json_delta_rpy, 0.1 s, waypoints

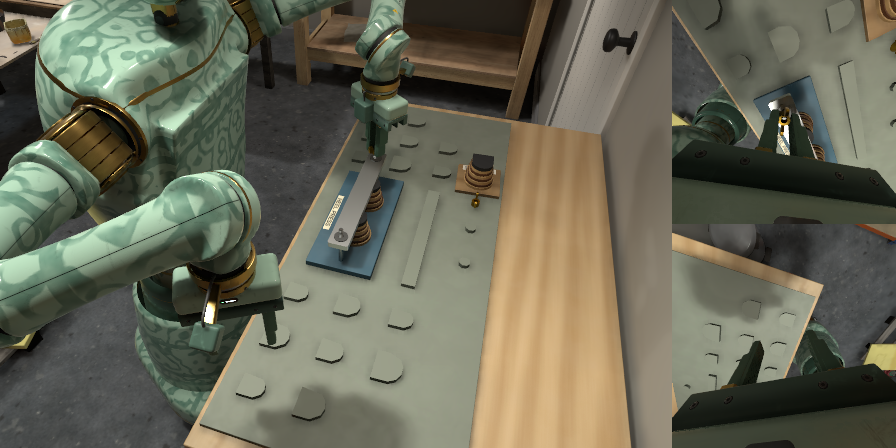R 398 -390 162, 0 0 -100, -87 -49 0, 60. L 439 114 111, 0 0 -100, 80 -60 0, 15. Base. Camera 613 -673 686, -22 68 -70, 95 31 0

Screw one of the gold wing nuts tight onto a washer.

{"right": {"position": {"x": 0.3, "y": 0.8, "z": -0.5}, "rotation": {"roll": 0.1, "pitch": 0.2, "yaw": -0.3}}, "left": {"position": {"x": 0.0, "y": 0.0, "z": -2.0}, "grip": 0.06}, "base": {"forward": 0.1, "left": 0.4, "turn_left": 0.0}}
